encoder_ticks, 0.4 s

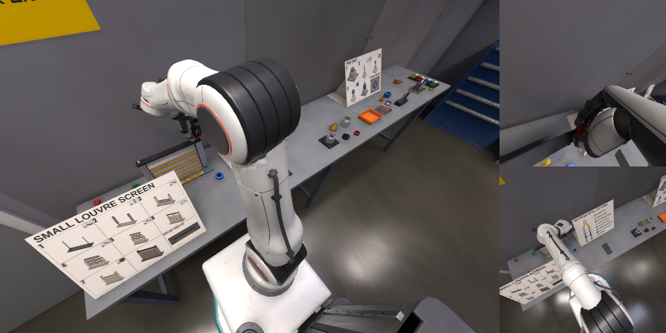R joints -8 10 108 -58 57 68, 640 -18 233, 1 0 -100, 64 -77 0, 17, tips 21 47 177, 34 82 178, 9 89 177, -14 61 79, -31 60 72. Torso joints 538. Base. Head -34 52. Camera 4 115 778, 51 -34 -79, -56 -83 0
1955,2158,3277,1391,2696,2827,17,21,47,177,34,82,178,9,89,177,-14,61,79,-31,60,72,538,0,0,2048,1662,2639

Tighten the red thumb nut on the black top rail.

1920,2263,3140,1324,2983,2967,2,22,64,172,32,74,175,9,83,175,-14,62,79,-31,60,72,538,0,0,2048,1662,2639
